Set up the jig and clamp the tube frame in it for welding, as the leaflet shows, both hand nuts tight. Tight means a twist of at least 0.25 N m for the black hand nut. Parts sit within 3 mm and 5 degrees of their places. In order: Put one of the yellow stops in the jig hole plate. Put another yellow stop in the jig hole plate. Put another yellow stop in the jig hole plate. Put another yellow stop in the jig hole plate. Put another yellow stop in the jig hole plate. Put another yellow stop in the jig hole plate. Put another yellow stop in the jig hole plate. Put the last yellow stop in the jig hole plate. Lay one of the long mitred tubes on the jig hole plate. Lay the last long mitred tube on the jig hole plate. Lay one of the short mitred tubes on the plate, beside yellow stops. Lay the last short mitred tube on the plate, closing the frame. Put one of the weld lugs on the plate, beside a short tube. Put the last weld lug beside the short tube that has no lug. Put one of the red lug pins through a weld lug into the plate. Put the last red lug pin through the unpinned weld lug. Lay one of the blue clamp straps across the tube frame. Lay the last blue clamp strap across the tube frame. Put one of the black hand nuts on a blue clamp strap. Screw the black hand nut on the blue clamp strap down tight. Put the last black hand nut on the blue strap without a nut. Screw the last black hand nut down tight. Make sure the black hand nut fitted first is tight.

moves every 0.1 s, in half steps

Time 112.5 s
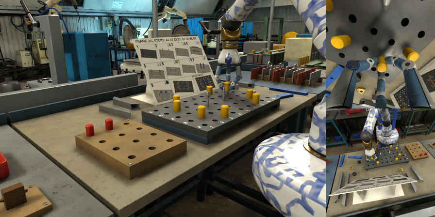C516 R565558508500600500431500572017t500485646i516510646m488509646e581461435

R501506499
R500508500
R500508500
R501508501
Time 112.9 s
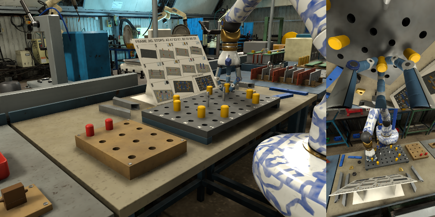C516 R565560508500600500431500572017t500485646i516510646m488509646e581461435

R501508501
R501508501
R500508500
R500508500
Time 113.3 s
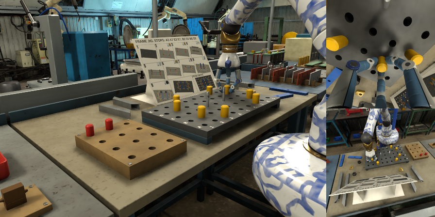C516 R565561508500600500431500572017t500485646i516510646m488509646e580462436

R501508501
R501508501
Ri471484479m522491487
R500500500
hold
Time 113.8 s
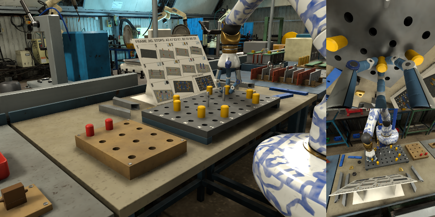C516 R565562508500600500431500572017t500485646i516511646m488509646e580462436

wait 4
Rt501516491i475485483m519492489
Rt500507497i489493495m509497497
Rt500499500i500500501m500500501
Rt500499500i500501500m499501500
Rt500499499i501501499m499501499
Rt500498499i501501499m498501499
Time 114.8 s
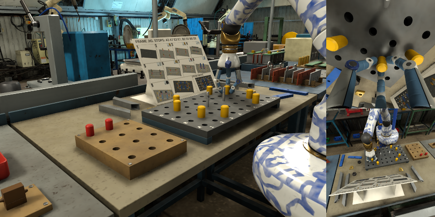C516 R566562508500600500431500572022t500483646i518512647m486509646e580462436

Rt500495500i503501500m496503500
Rt500488501i509504500m490505501
Rt500485501i513506500m486507501
Rt500483500i516508500m483508500
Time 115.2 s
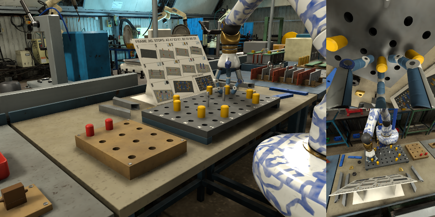C516 R565562508500600500431500572041t500471646i526516647m477514647e580462436

Rt500487500m487507500
Ri506503500
Rm496502500
hold
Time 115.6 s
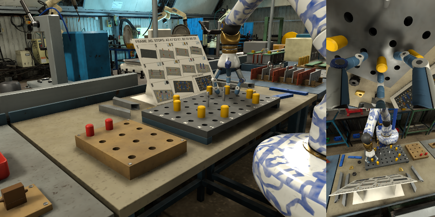C516 R565562508500600500431500572067t500459646i536521647m464521647e580462436

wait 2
R500498500
R500486500e500486500
R500470500e500470500
R500456500e501456499
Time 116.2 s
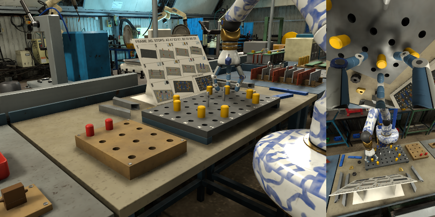C516 R565558508500600500431500572067t500459646i536521647m464521647e580459436

R500446500e503452497
R500446500e500452497
R501450499e500454497
R500458500e500458500
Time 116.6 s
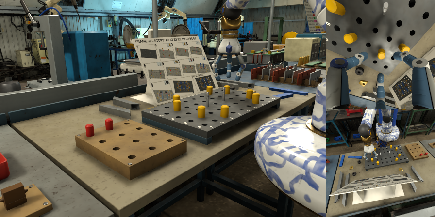C516 R566547508500600500431500572067t500459646i536521647m464521647e580449435

R501460501e501458501
R500462500e500458503
R500470500e499460504
hold
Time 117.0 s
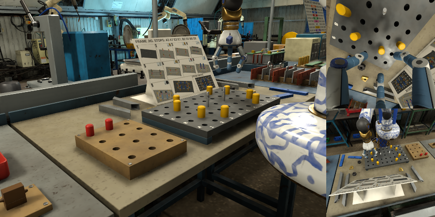C516 R566540508500600500431500572067t500459646i536521647m464521647e581440436

hold
hold
hold
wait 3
R500498497 B500499500
